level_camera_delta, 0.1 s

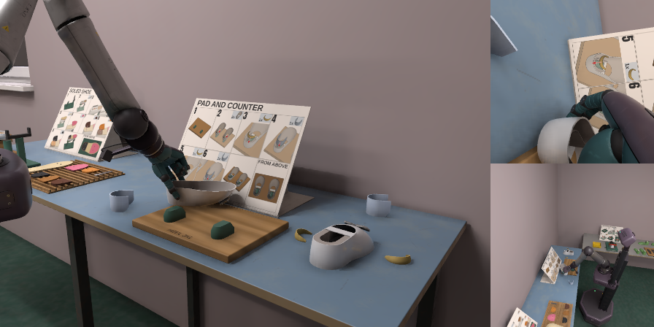R -176 331 1021, 47 88 -6, 2 6 100, 62, tips 15 6 125, 24 83 126, 6 84 125, -10 40 62, -21 39 57. Base. Camera 1160, 0 24 97, 100 0 0

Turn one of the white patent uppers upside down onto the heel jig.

R499475499500500500485t500511500i499494500m500493499r500500497l501501498 B500500500
